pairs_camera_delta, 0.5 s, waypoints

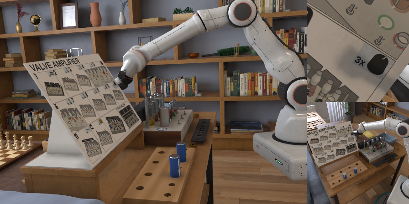R -188 92 1214, 4 99 13, -95 0 31, 27, tips 20 41 176, 34 90 178, 8 90 178, -14 58 81, -30 59 73. Base. Camera 1178, -6 -98 -20

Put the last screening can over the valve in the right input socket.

position x=+2 y=-68 z=+11 rotation rx=+0.2 ry=+2.0 rz=+0.4 grip=-15 thumb thumb_x=+3 thumb_y=+29 thumb_z=-9 index index_x=-3 index_y=-15 index_z=-4 middle middle_x=+0 middle_y=-14 middle_z=-5 ring ring_x=-1 ring_y=+2 ring_z=-2 little little_x=+0 little_y=+1 little_z=-1 | base forward=+0 left=+0 turn_left=+0.0
